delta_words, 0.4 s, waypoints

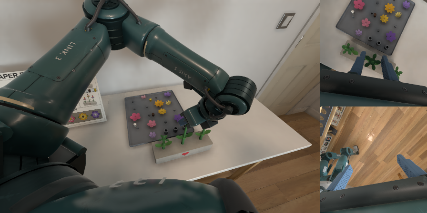R 575 209 -139, 0 100 0, 90 0 -44, 110. L 95 337 281, -25 87 43, 86 0 50, 39. Base. Head 26 44. Camera 1357, 0 70 72, 100 0 0

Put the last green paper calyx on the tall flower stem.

L right 0 open 15 B500500500 E500500
